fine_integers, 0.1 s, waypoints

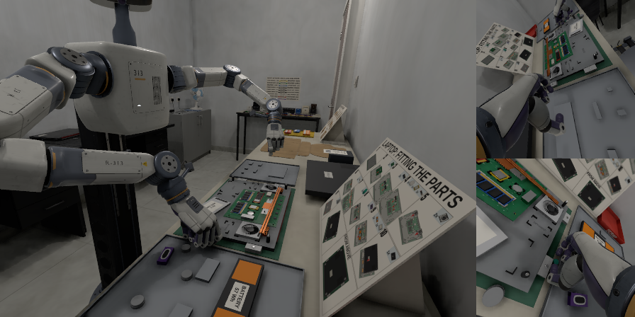R 438 -219 -15, -7 0 -100, 100 2 -7, 10, tips 17 29 106, 17 65 108, 6 43 75, -10 40 66, -22 39 60. L 495 323 91, 0 0 -100, -27 96 0, 34, tips 15 -13 109, 15 -80 110, 6 -44 75, -10 -40 66, -21 -39 60. Base. Camera 693 -665 380, -32 90 -30, 94 34 3
43758,-21909,-1535,-21566,-22107,781,1048,1684,2886,10604,1737,6526,10809,639,4343,7471,-982,4020,6595,-2150,3881,6000,49474,32284,9095,4343,-31113,-3,3378,1516,-1321,10943,1521,-8025,11028,576,-4375,7471,-1020,-4001,6567,-2125,-3929,5950,0,0,0

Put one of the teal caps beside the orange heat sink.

43471,-21990,-1598,-21562,-22096,802,1040,1687,2878,10605,1754,6498,10825,637,4348,7486,-994,4003,6546,-2135,3882,6012,49468,32246,9108,4342,-31111,-8,3256,1519,-1424,10846,1516,-7985,10965,574,-4383,7471,-1026,-3991,6565,-2061,-3954,5936,-8,45,8
